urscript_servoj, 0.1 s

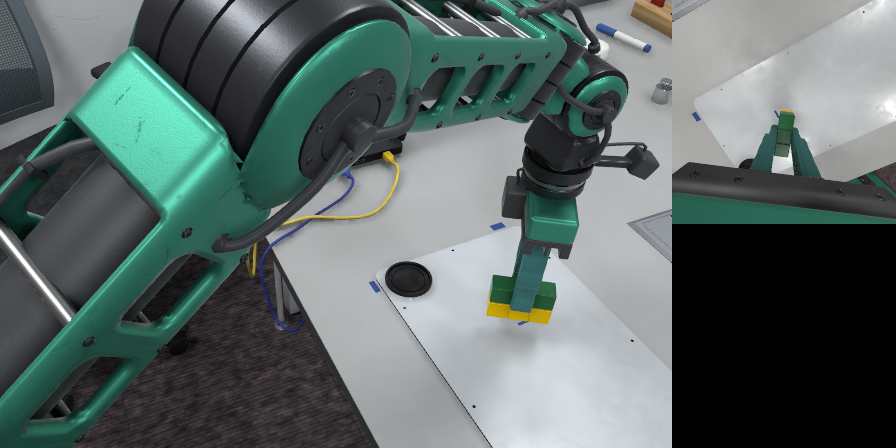R joints -55 47 19 73 27 58 32, 599 580 78, 0 0 -100, 20 -98 0, 24. Camera 600 -19 667, -28 70 -66, 93 38 0
servoj([-0.9565, 0.8289, 0.3235, 1.2735, 0.4786, 1.0113, 0.5663])
rq_move(207)

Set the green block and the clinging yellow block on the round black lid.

servoj([-0.9589, 0.8280, 0.3257, 1.2755, 0.4799, 1.0097, 0.5695])
rq_move(225)
